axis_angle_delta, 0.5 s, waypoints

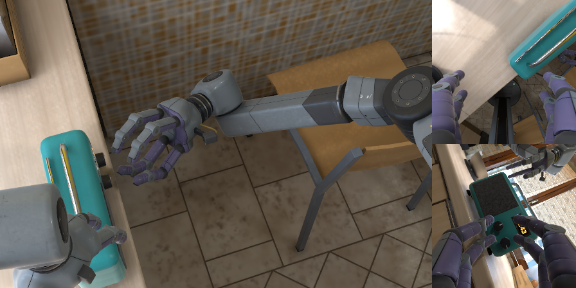R 694 -257 964, 26 94 20, 27 -27 92, 37, tips 22 -28 176, 22 28 176, -22 28 176, -22 -28 176. L 620 -3 1126, 0 0 -100, 0 -100 0, 151, tips 22 88 176, 22 -88 176, -22 -88 176, -22 88 176. Camera 388 82 1961, 16 -40 -90, -89 -44 4

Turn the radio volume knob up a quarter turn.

right position: -1.3 1.3 -0.8; rotation: -0.71 -0.71 0.01 33.0; gripper: 3.7; thumb: 0.0 0.0 0.0; index: 0.0 0.0 0.0; middle: 0.0 0.0 0.0; ring: 0.0 0.0 0.0
left position: 0.0 0.0 0.0
